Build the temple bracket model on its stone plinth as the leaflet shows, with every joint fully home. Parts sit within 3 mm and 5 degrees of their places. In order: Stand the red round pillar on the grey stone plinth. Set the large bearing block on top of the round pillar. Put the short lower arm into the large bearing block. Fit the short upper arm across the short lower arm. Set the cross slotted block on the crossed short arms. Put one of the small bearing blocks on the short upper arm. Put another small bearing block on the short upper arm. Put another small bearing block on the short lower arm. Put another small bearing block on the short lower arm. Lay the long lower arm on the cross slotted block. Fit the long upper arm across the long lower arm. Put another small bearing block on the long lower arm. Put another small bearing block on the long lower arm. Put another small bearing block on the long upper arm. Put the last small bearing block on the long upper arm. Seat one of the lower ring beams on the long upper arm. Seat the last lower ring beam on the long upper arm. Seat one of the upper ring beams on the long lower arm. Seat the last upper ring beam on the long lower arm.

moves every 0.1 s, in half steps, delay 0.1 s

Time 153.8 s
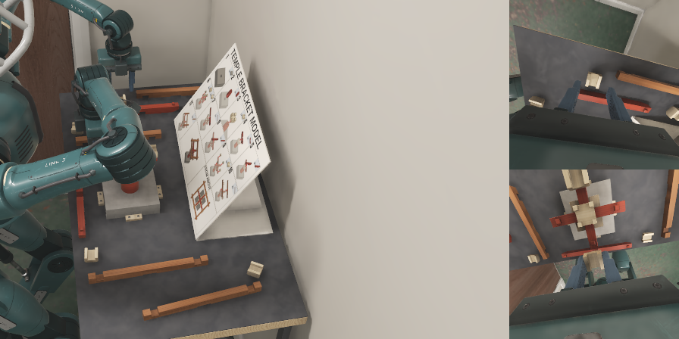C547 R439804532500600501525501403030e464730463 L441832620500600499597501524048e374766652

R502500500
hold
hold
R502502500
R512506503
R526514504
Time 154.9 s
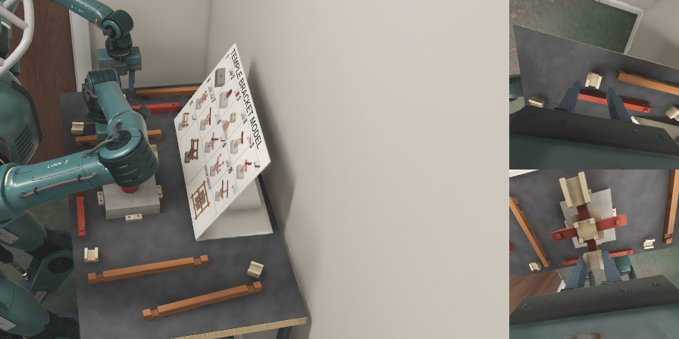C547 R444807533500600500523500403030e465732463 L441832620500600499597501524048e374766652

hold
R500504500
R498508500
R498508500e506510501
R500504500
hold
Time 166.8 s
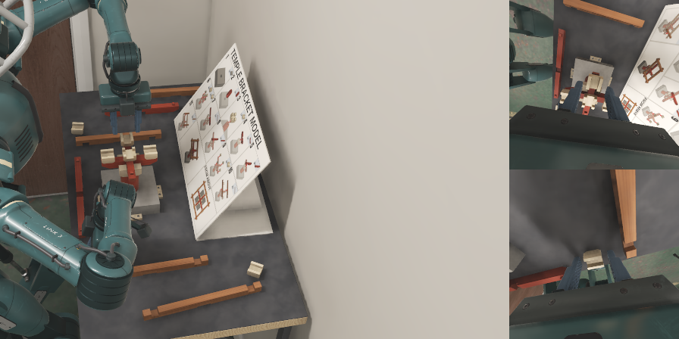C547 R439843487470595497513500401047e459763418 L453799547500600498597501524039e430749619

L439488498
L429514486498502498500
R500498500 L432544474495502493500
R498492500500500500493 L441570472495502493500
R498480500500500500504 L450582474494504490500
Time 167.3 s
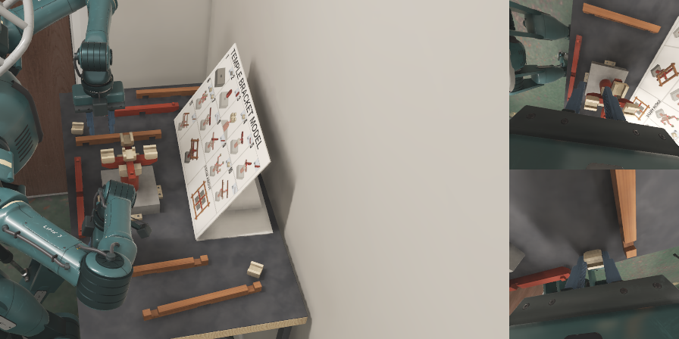C547 R439843487469595497513500401030e459763418 L438801544502600497597498523034e429749620

R498464498 L458588478494504490500
R497450497 L463586481494504492500e518544486
R498454500 L470574481495502495500e519538480
R500466500 L478562479497502495500
R502478502 L486546482497502495500
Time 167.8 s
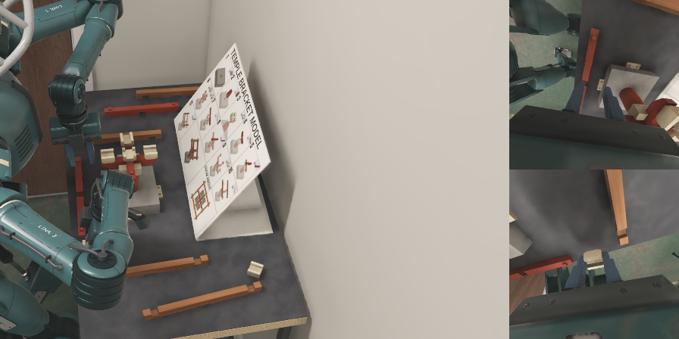C547 R438833486470595497513501401030e457759416 L428822539510599492598492520034e434759616

R500486500 L489534487
L492520492
L493512494
hold
hold
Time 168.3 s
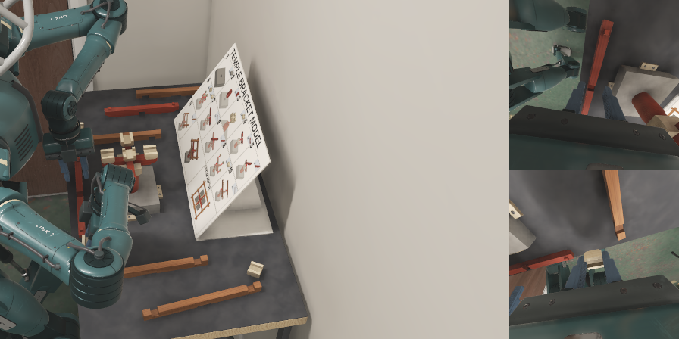C547 R438830486470595497513500401030e457757416 L425830535512599491598490520034e437765612

hold
R503486505
R504472509
R508454518
R512444527500498500500
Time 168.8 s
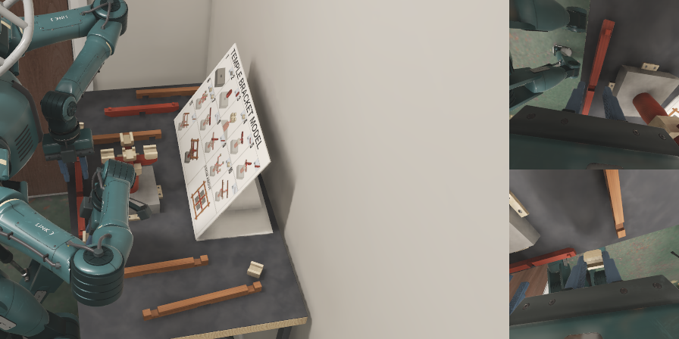C547 R439826488469595497513500401030e457756416 L425830535512599491598490520034e437765612

R520434546500496500500
R525430559e525454559
R531428571500496502500
R534430575500494500500
R535436580 L500500500
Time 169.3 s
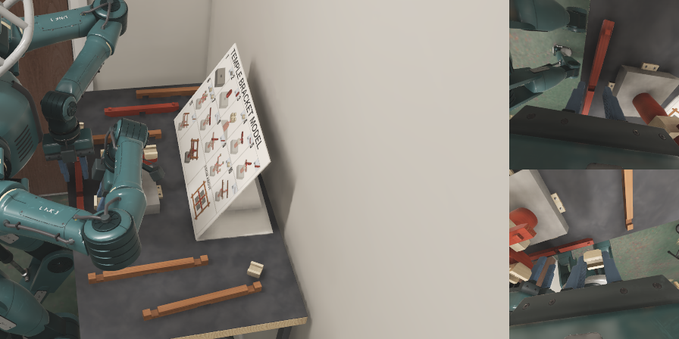C547 R445809502469595495516500401030e462746428 L425830535512599491598490520034e437765612

R536446578500496500500
R533462569
R530480558500498500500
R519500541
R510518527
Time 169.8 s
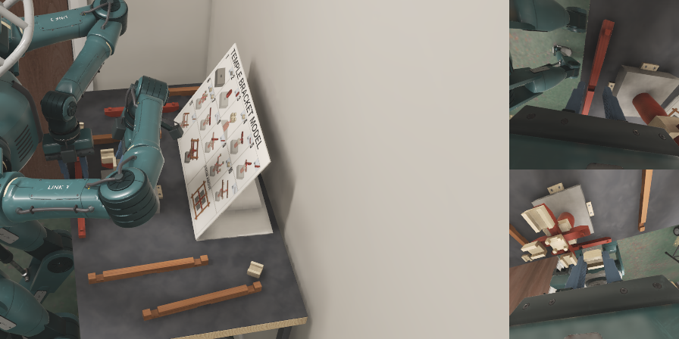C547 R453798519469595494519500402030e467740446 L425830535512599491598490520034e437765612

R505524513
R501520504500498500500
R500512500500494498500
R500506500500492498500
R500502500
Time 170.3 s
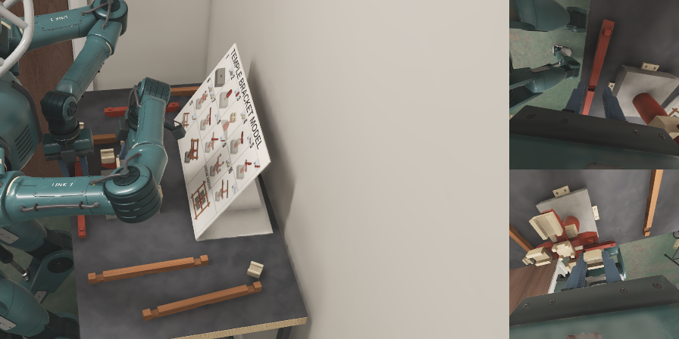C547 R454803522470595493521500402030e469742451 L425830535512599491598490520034e437765612

hold
hold
R504504501
R518510504
R529516507
R525514506
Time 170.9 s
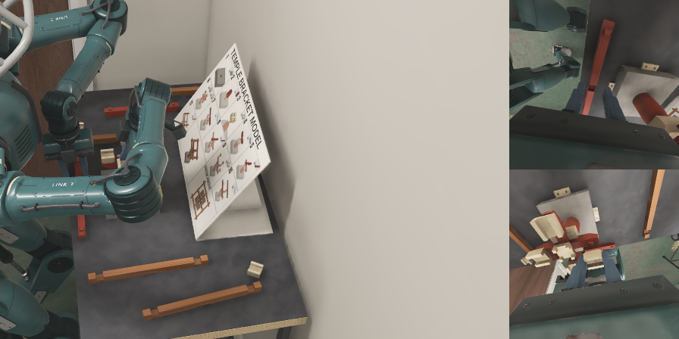C547 R456804523470595493523500403030e469744452 L425830535512599491598490520034e437765612

R512508503
hold
hold
hold
R498502498e502508498
hold
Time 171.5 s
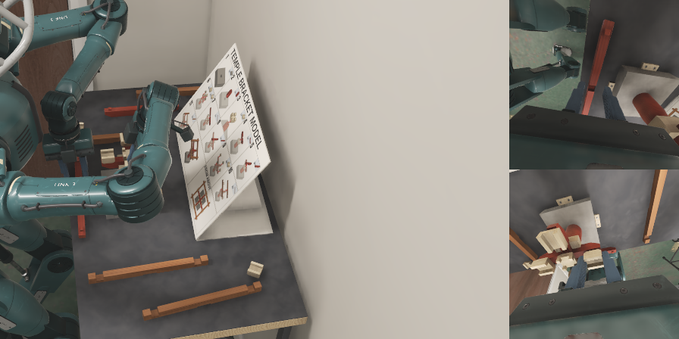C547 R459806523471595493523500403030e470745452 L425830535512599491598490520034e437765612

hold
hold
hold
R500504500
R500506500
R500506500e502512498
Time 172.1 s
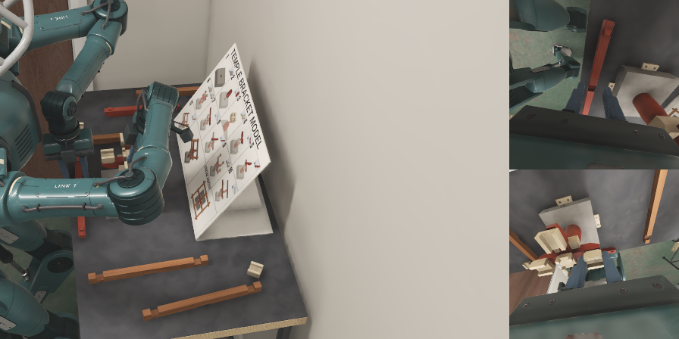C547 R459806523471595493523500403030e470746452 L425830535512599491598490520034e437765612

hold
hold
hold
hold
R500502500
R500506502
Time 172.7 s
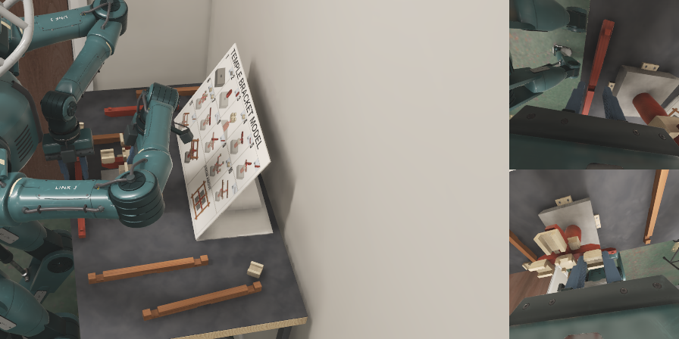C547 R459807523471595493523500403030e470747452 L425830535512599491598490520034e437765612

R500506502
R500504500
hold
hold
R500500500500500500515 L500502500
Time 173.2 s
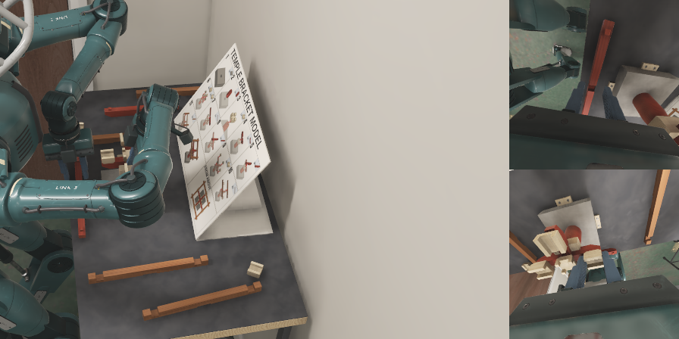C547 R459808523471595493523500403030e470748452 L425830535512599491598490520034e437765612

R500500500500500500512 L500508500
L502518500
L500530498
L498538500
R500494500 L500536500
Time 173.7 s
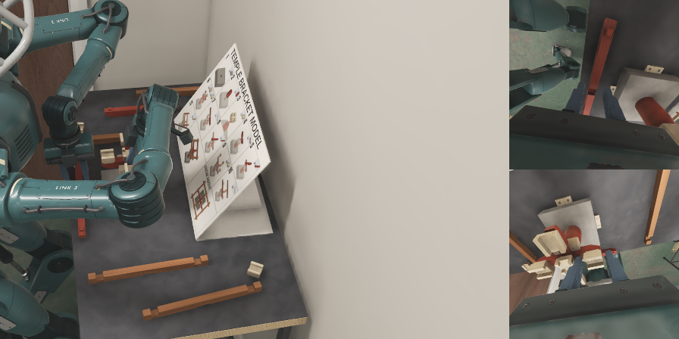C547 R459808523470595493523500403042e470748452 L425835535511599491598490520034e437768611

R500484500 L500528500
R500472500 L500520498
R500466500 L500514498
R500470500 L500508500
R500478500 L500504500
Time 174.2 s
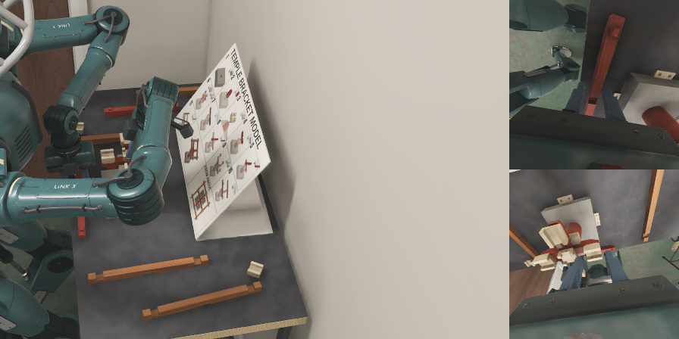C547 R459802523471595493523500403042e470745452 L425841535512599491598490520034e437772611

R502484500 L500502500
R502490500
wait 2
R500500500
hold
L500500500500500498475
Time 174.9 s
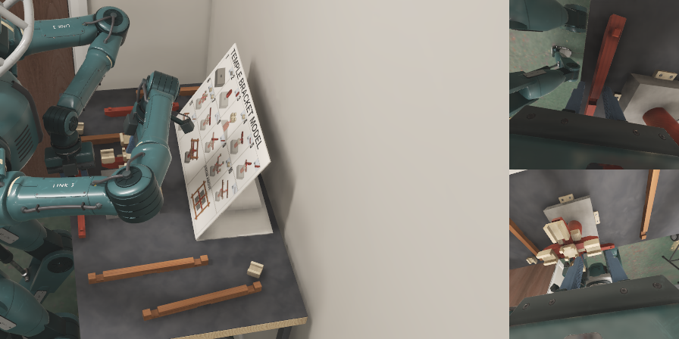C547 R459799523470595493523500403042e469744452 L425841535512599491598490520034e437773611

R504494493500502498500
R510488482501506496500 L500500500
R522490466501508494500
R533498454502510492500
R551506440502514490500
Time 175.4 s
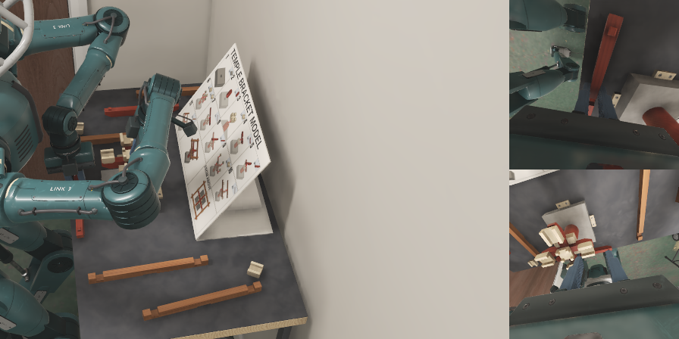C547 R462797518473596495518500402042e468743448 L425841535512599491597490520016e437773611

R567514431501516488500 L500498500
R578520430501516488500 L502492500
R580526436501518488500 L502480500
R584530439501518488500 L504464499e502468500
R587534442499518487500 L505450497
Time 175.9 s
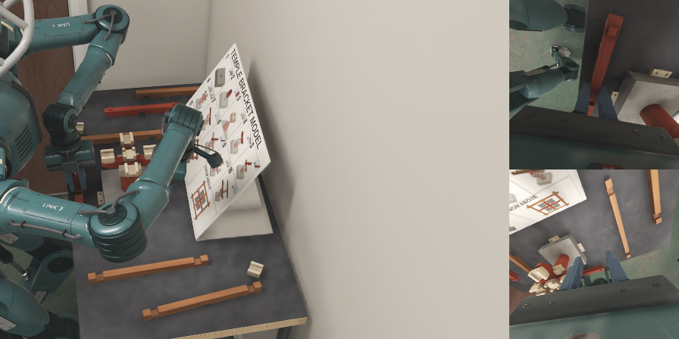C547 R481802502483599500504500400042e464746432 L425839535512599491597490520016e437772611

R588536446499518485500 L505452497
R589538453499518485500 L502464500
R590540455497518485500 L500478500
R590546457497518487500 L498486500
R590548463497516487500
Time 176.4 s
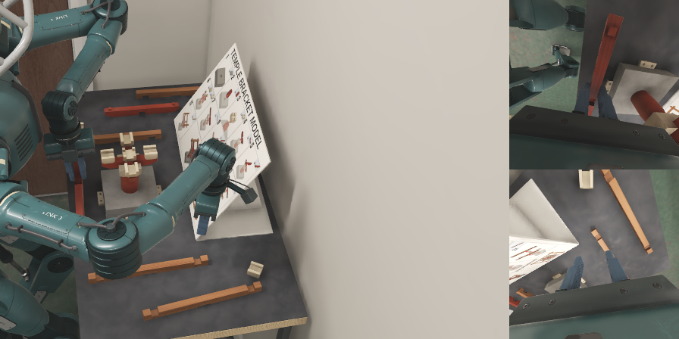C547 R504812489495600501487500401042e463752427 L426829535512599491597489520016e437764611

R591550470497516485500
R589550479497516485500 L500500500
R584550484499516487500
R571546494498514489500
R558542499498512491500
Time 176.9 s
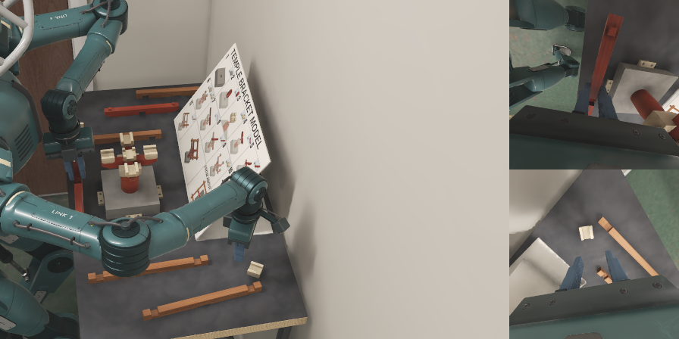C547 R526825482505600499473500404042e467758433 L426829535512599491597490520016e438764611

R540532503498508491500
R523526505499506494500
R511516505499504496500
R505512503
hold
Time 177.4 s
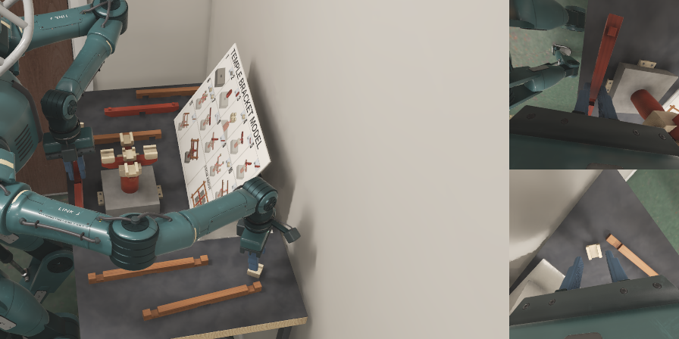C547 R534832482510599497467500406042e470763440 L426829535512599491598490520016e438764611

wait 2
R500500500
hold
L500492502
L499480504500500502500
L503464507
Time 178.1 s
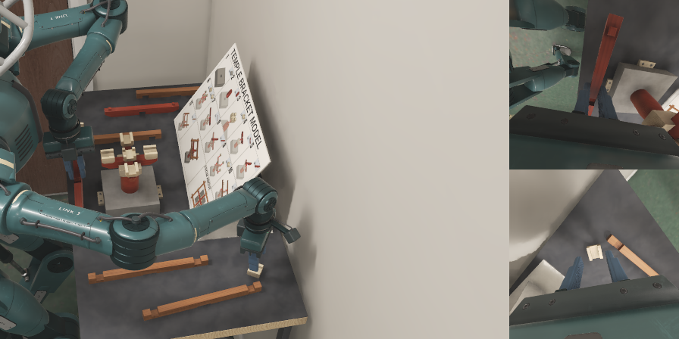C547 R534833482510599497467500406042e470763440 L426828535512599491598490520016e437763611

L508448512500500502500
L512432519499500504500
L514420528499500504500
L520412531499500504500
L526408531499500504500
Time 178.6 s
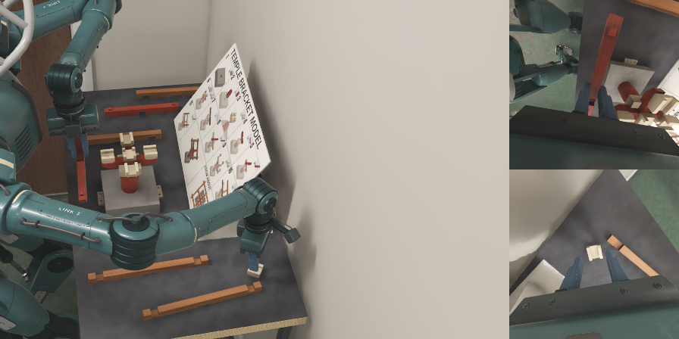C547 R534833482510599497467500406042e470763440 L428811540510599490598493520016e432755618

L533410528499500504500
L537414525499500504500e468462521
L547416519501500506500
L555416511
L566426499499500504500
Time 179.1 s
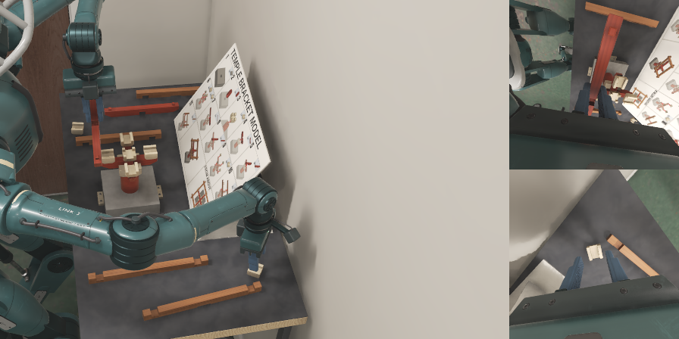C547 R534833482510599497467500406042e470763440 L438788546505599490598497520016e424745625

L577446485499500504500
L573488476499500504500
L556538472499500504500
L532568477
L516572483500500502500
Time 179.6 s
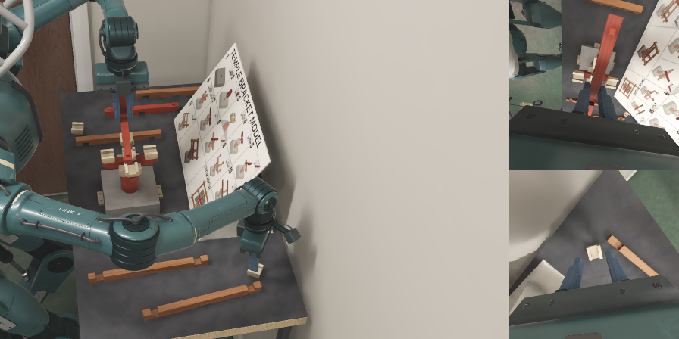C547 R534833482510599497467500406042e470763440 L454785542501599489598501519016e429744618

L506560491
L500548498
L498534502
L498524502
L500514502500498502500
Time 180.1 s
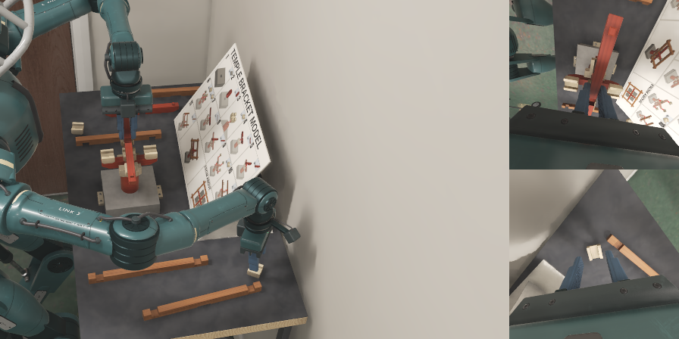C547 R534833482510599497467500406042e470763440 L455798540500599489598502519016e432751617

L500508502500494502500
L500504500500492500500
hold
hold
hold
L500502500
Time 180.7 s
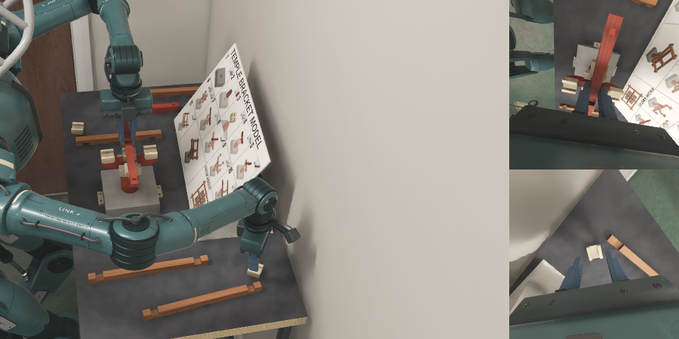C547 R534833482510599497467500406042e470763440 L455799540500599489597502523016e432753618

L502506502
L502510502
hold
L500504500
hold
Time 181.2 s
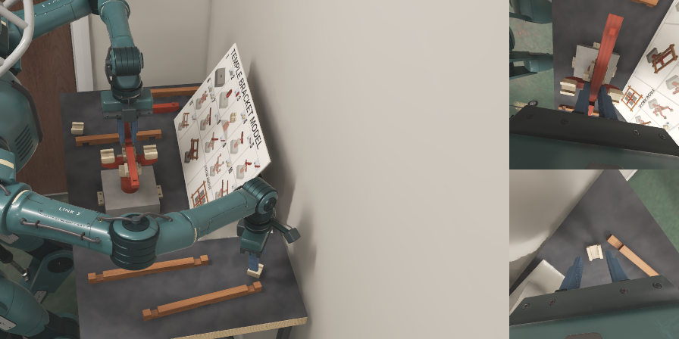C547 R534833482510599497467500406042e470763440 L456801541500599489597502523016e432753618

hold
hold
L500506500
L500514500
L500516500e502514500
Le502514500
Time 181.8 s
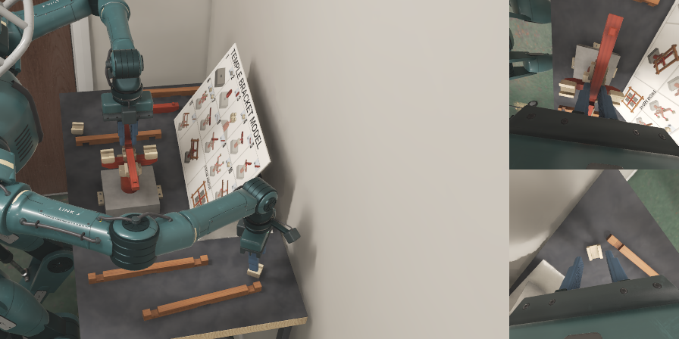C547 R534833482510599497467500406042e470763440 L456803541500599489597502523016e432754618

hold
hold
hold
L500502500500500500518
hold
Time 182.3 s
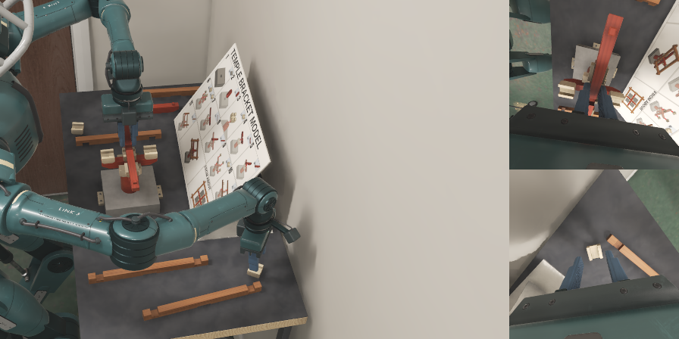C547 R534833482510599497467500406042e470763440 L456803541500599489597502523017e432756618

hold
hold
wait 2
L500494500
L498482500
L500468502500496500500
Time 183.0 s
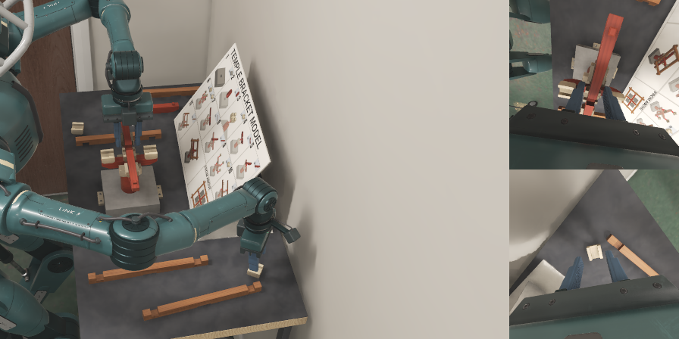C547 R534833482510599497467500406042e470763440 L456803541500599489597502523034e432755618

L501456506500488500500
L503454521502480500500
L507460543502472500500
L509474561502466500500
L510490572502462500500
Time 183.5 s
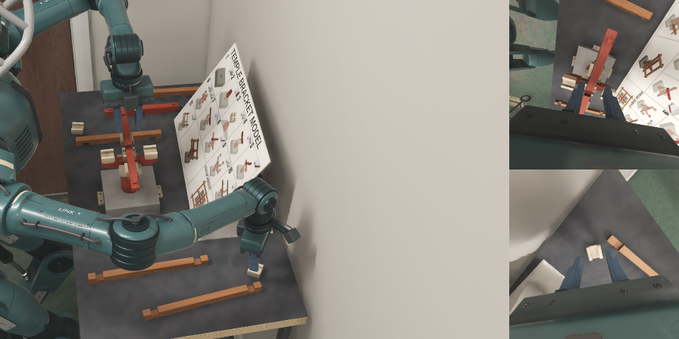C547 R534833482510599497467500406042e470763440 L456793545502599490593502536034e430751620

L509502576504462501500
L511510578504462501500
L509516578504462501500
L506522579502462502500
L507524577502462502500e452510540
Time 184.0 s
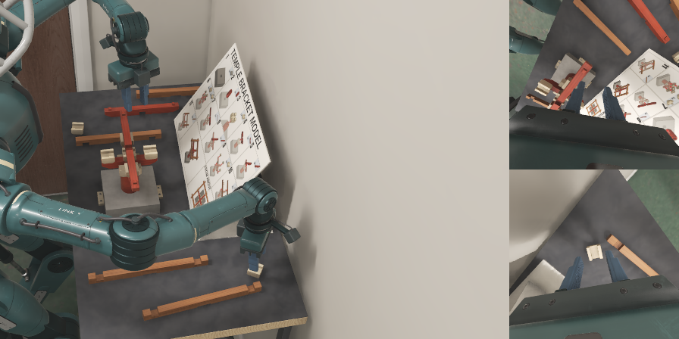C547 R534833482510599497467500406042e470763440 L458794565504600493576502565034e419752632

L509526578504462501500
L510526574504462501500
L508528574502462502500
L506530573502462502500
L506532573502462502500
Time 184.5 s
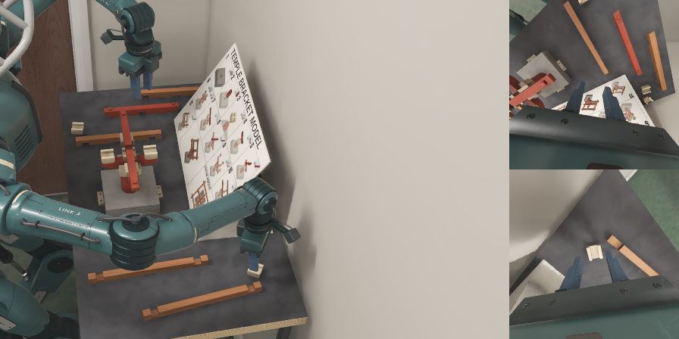C547 R534833482510599497467500406042e470763440 L460800585504600496549502587034e407756641

L505534569502462502500
L505540569502462502500
L505546567503462503500
L505554561502462502500
L505558550502462502500
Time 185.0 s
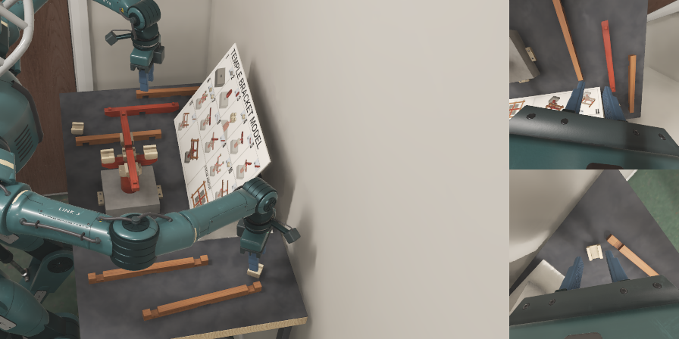C547 R534833482510599497467500406042e470763440 L461810603503600498517501599034e398761646

L503560540502464502500
L504558530502468500500e493514503
L503556521500472500500e496510501
L501548513500478500500
L501534504500484500500
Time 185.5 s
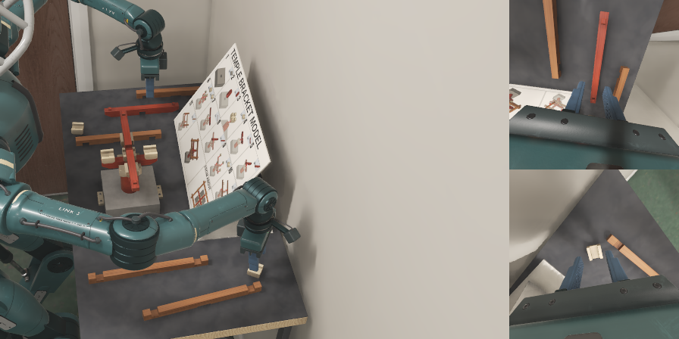C547 R534833482510599497467500406042e470763440 L462825613501600499486501599034e395765647

L500522500500490500500
L500512498500494500500
L498506500
hold
hold
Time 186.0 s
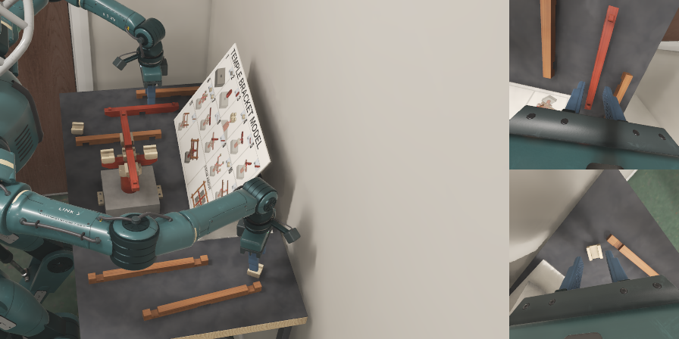C547 R534833482510599497467500406042e470763440 L462831614501600500477501597034e395767647

hold
L502514500
L502528500
L500538500
L498538500
L498534500
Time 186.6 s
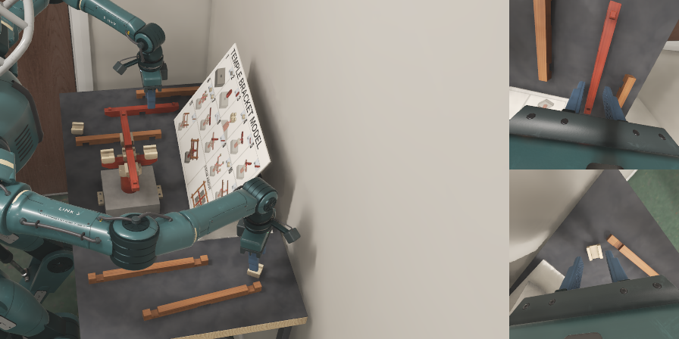C547 R534833482510599497467500406042e470763440 L462836614501600500477501597034e396769647

L500526500
L500516500
hold
hold
L500500500
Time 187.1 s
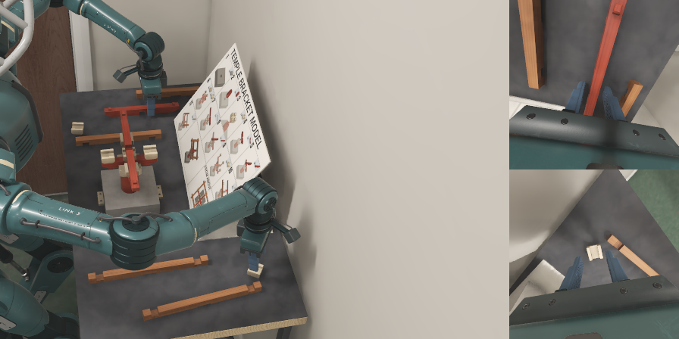C547 R534833482510599497467500406042e470763440 L462842614501600500477501597034e396771647

hold
hold
L500500500500500502475
hold
hold
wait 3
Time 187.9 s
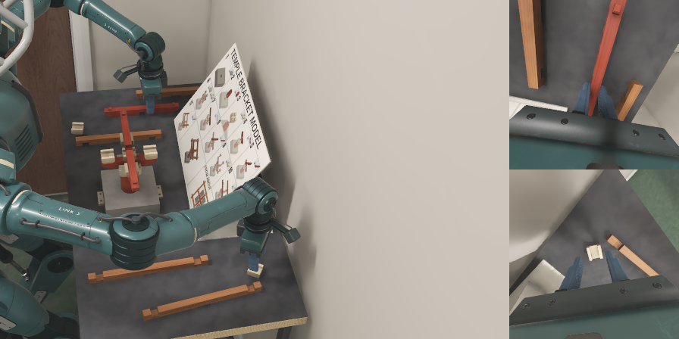C547 R534833482510599497467500406042e470763440 L462842614500600499477501597016e396771647

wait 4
L502496500
L502486502
L502470502
L502454502
L500448502
L500456502
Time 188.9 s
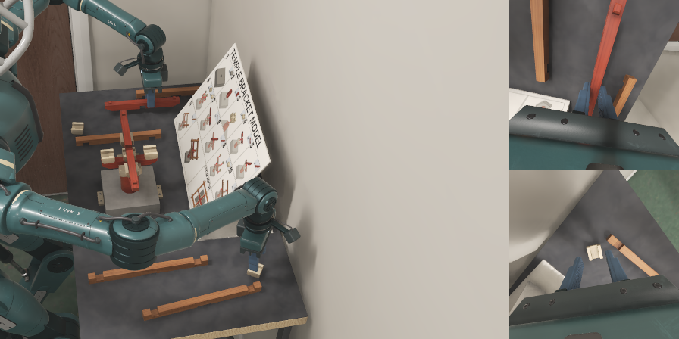C547 R534833482510599497467500406042e470763440 L462835614501600499477501597016e396769647

L498472500
L500484500
L502492500
L502496500
hold
